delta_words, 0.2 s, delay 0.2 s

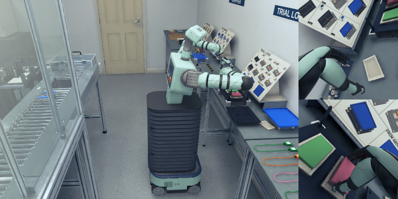R 641 802 1585, 1 100 0, 100 -1 2, 65, tips 13 2 105, 18 79 106, 3 80 106. L 652 735 1908, 0 100 0, -87 0 50, 67, tips 13 0 105, 18 -79 105, 3 -79 105. Base. Camera 877, -1 47 88, 100 3 0

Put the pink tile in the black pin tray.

R left 1 down 6 near 1 tipnear 1 close 15t501516500i500489501m500494500 L right 0 tipaway 0 open 1t500500500i500499500m500500500 B500500500
